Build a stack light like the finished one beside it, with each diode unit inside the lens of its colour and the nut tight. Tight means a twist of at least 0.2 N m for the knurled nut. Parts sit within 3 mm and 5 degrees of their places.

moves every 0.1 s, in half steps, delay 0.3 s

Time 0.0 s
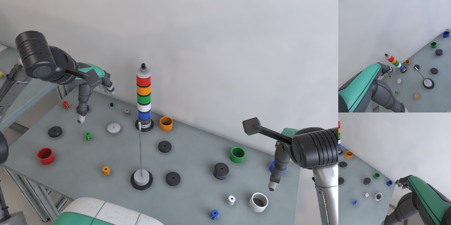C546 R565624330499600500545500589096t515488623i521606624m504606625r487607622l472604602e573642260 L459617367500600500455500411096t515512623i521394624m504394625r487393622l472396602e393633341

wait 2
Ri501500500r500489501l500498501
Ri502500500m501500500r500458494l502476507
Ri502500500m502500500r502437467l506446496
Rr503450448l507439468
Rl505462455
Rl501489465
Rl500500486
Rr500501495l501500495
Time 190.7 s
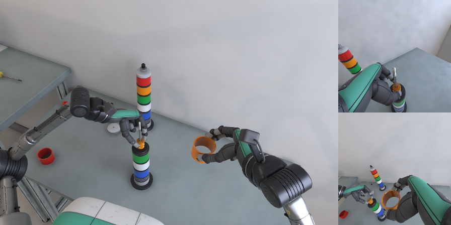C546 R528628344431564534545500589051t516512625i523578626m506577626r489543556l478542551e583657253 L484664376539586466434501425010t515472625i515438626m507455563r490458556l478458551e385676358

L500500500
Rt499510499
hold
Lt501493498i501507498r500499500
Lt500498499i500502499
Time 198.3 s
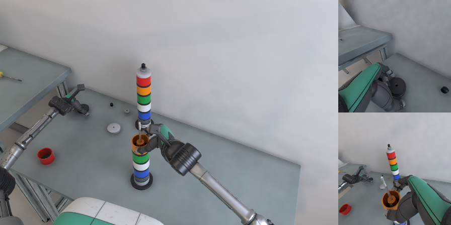C546 R486664375430567523531501595050t515512624i523578626m506577625r489543556l478542551e570661284 L411719465539587531562501421045t515495624i515412626m507457574r490460566l479461560e374689352

Rt500498500i500502500m500502500 Lt500496500i500504500
Rt500497500i500503500m500503500 Li500505500
Rt500493500i500509500m500509500r500498503l501498502 Lt501497500i500504500
Rt500491500i500512499m500513500r501497504l500499503 Lt501498500
Rt500494500m500510500r501497504l501498505 Lt501493499i501507499m500500498r500500497l500500498
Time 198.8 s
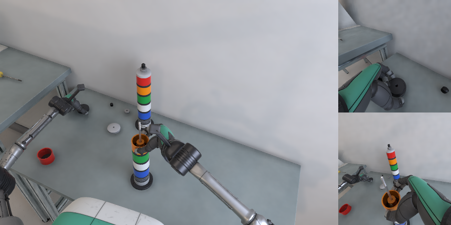C546 R486664375430567523531501595055t515510625i524580626m506579625r489543556l478542551e570661284 L411719465539587531562501421036t515488624i515418626m507457574r490460566l479461560e374689352

Rr500499505l500499504 Lt500492499i501508499m500500497l501500497
Rr500500504 Lt500490499i501509499m500500497r500500497
Rr500501503l500500502 Lm500500497r500500497l501499497
Rr500500502 Li500509499m500500497r500500497
Rr500500502l500500502 Lm500500497r500500497l500500498
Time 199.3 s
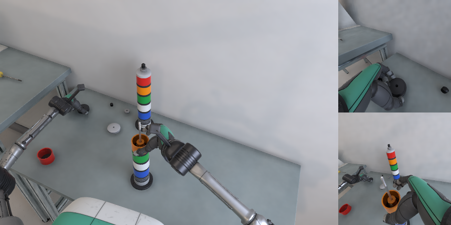C546 R486664375430567523531501595076t515501625i524592625m506592625r490540561l479540555e570661284 L411719465539587531562501421034t515487624i515420625m507457573r490460564l479461559e374689352

Lm500500497r500500497l500500498
Rl501499501
Lm500500497r500499497l500499498
R505498496 L498496499
R516498493 L498494499
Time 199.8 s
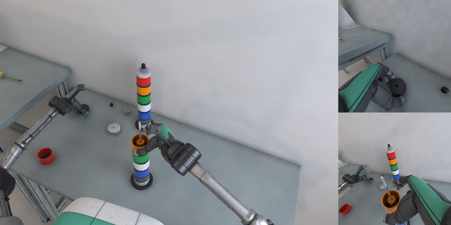C546 R486664375430567523531501595077t515501625i524593625m506592625r490540566l478540559e570661284 L411719465539587531562501421033t515487624i515420625m507457567r490460559l479460554e374689352

R529496490 L500490500m500499498r499499499l500499499
R543494486e523504469 L503486499
R551492481501500503500 L501484498
R553488478501502503500 L498480499m500499499r500498499
R548490478502504508500 L498482499
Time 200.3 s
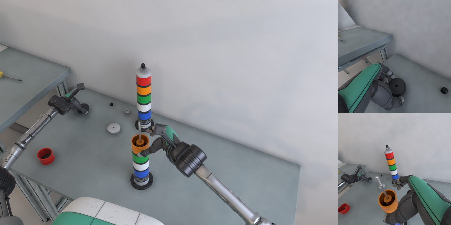C546 R490664374430567523532501595077t515501625i524593625m506592625r490540566l479539559e572662282 L411718465539587531562501421034t515487624i515420625m507456564r490459557l479459552e374688352

R539486477507506516500 L500482500
R531486476508506521500 L500488500
R524484475510506522500 L498492499
R522484476509508524500
R522484476509508524500
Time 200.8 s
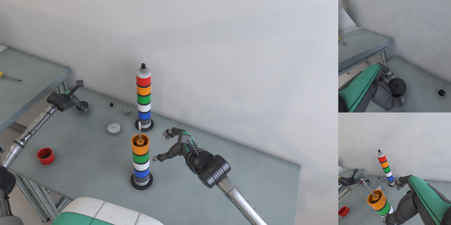C546 R502661369426562527534500594077t515501625i524593625m506592625r490540566l479539559e579665272 L411714465539587531562501421034t515487624i515420625m507455563r490457556l478458551e374687352

R521484477508508521500
R520488479508506519500
R516488481506504517500
R511490486505504515500
R507494488505504510500
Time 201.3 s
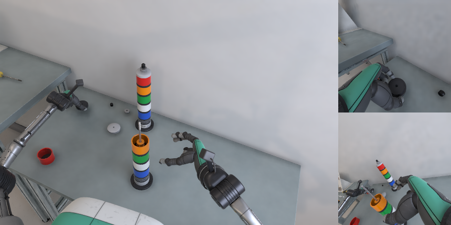C546 R508656363417542538542500591077t515501625i524593625m506592625r490540566l479539559e584671260 L411713464539587531562501421034t515487624i515420625m507455563r490457556l478458551e374687352

R506496490503502507500
R506496494501502505500 Lt499491499i501509499l500500499
hold
hold
hold
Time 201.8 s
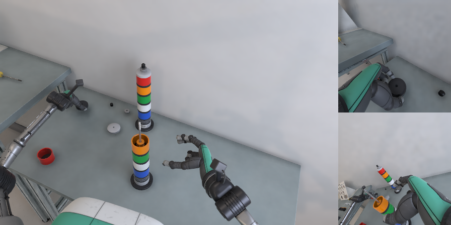C546 R510654359415532542544500590077t515501625i524593625m506592625r490540566l479539559e586673254 L411713465539587531562501421034t515487624i515420625m507455563r490457556l478458551e374687352

L500490500
L500480500
L501466498
L503454495
L509444485500506500500
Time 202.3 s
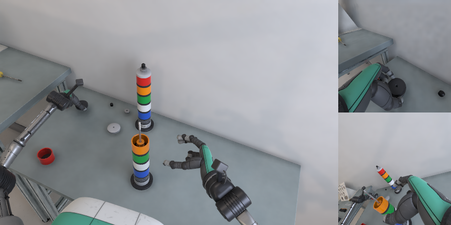C546 R510654359415531542545501589077t515501625i524593625m506592625r490540566l479539559e586674253 L411712465539587531562501421034t513487624i515421625m507455563r490457556l478458551e374687352

L517438475500512500500t502491499
L527442463500518500500
L537448454500522500500
L540452449498526499500
L540454449498526499500
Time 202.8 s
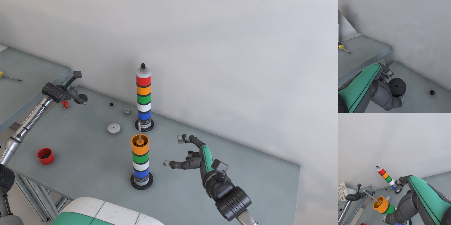C546 R510654359415531542545501589077t515501625i524593625m506592625r490540566l479539559e586674253 L413701462540587530559501419034t513487624i515421625m507455563r490457556l478459551e374684352

L540452449500526500500
L539452451500526500500
L538452453498526499500
L539452454498526499500
L539454454500526500500e498484499
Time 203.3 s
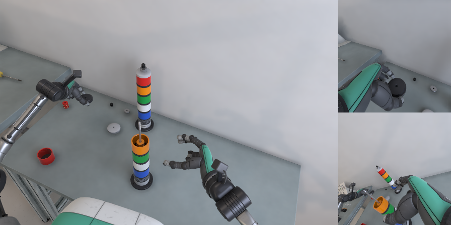C546 R510654359415531542545501589077t515501625i524593625m506592625r490540566l479539559e586674253 L424687447546587520538501408034t514487624i515421625m507455563r490457556l478459551e370682349

Re500494496 L540454452500526500500
L539454451498526499500
L538450448498526499500
L537454450500526500500
L540450452500526500500
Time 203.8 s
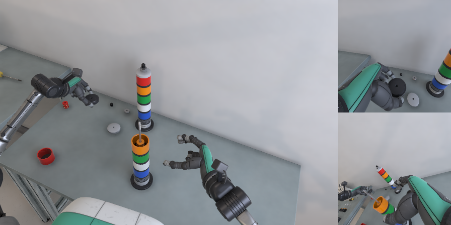C546 R511654359415531542545501589077t515501625i524593625m506592625r490540566l479539559e586673253 L434675434549587509516501401034t514487624i515421625m507455563r490457556l478458551e369679348

L540452452500526500500
R499498497 L540452449500526500500
L536454447498526499500
L538452448498526499500
L539454451500526500500
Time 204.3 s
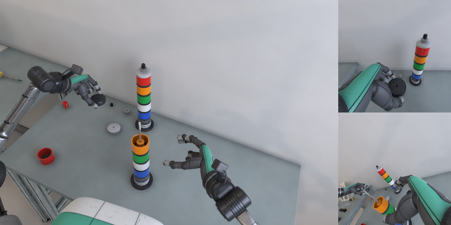C546 R510654359415531542545501589077t515501625i524593625m506592625r490540566l479539559e586673253 L444662420549587497492501400034t514487624i515421625m507455563r490457556l478459551e372676350

L540454452500526500500
L541454450500526500500
L543452451500524500500
L540454452500524500500
L540456452498526499500
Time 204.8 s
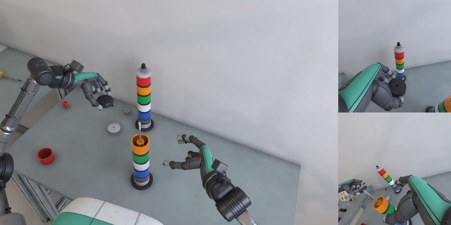C546 R510654359415531542545501589077t515501625i524593625m506592625r490540566l479539559e586673253 L454650407547587485469501405034t514487624i515421625m507455563r490457556l478459551e378672354

L541454450498526499500e534470509
Re500500500 L542454449500524500500
L546458446500522500500e535470507
L552476452499516502500
L558474453501510498500
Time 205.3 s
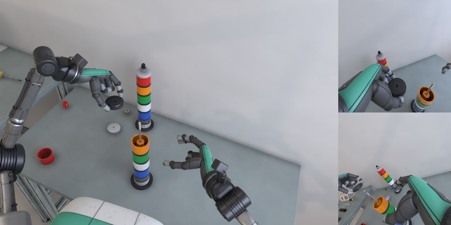C546 R510654359415531542545501589077t515501625i524593625m506592625r490540566l479539559e586672252 L464640395543587475450500413034t514487624i515421625m507455563r490457556l478459551e387666358

L557488452
L552494459
L546500467
L532512477
L516522489
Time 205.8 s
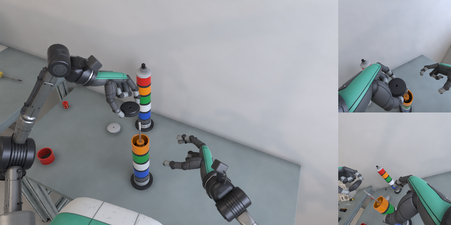C546 R510654359415531542545501589077t515501625i524593625m506592625r490540566l479539559e586672252 L477633381540587471440501420034t514487624i515421625m507455563r490457556l478459551e396660359

L505524496
L500520500
L498510499
hold
L501500498
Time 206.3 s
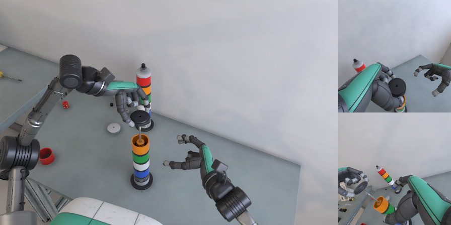C546 R510654359415531542545501589077t515501625i524593625m506592625r490540566l479539559e586672252 L484637376540587471440501420034t514487624i515421625m507455563r490457556l478459551e399662360

hold
L500500500
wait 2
L497498501
L497500501
L498504499
L498506499
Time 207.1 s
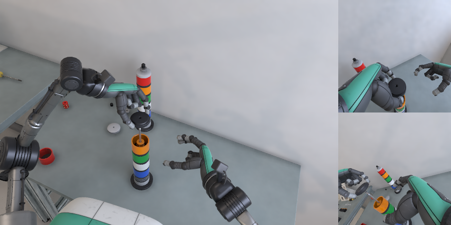C546 R510654359415531542545501589077t515501625i524593625m506592625r490540566l479539559e586672252 L484638376540587471440501420034t514487624i515421625m507455563r490457556l478459551e398663360

L498506499
L498506499
L500508500
hold
hold
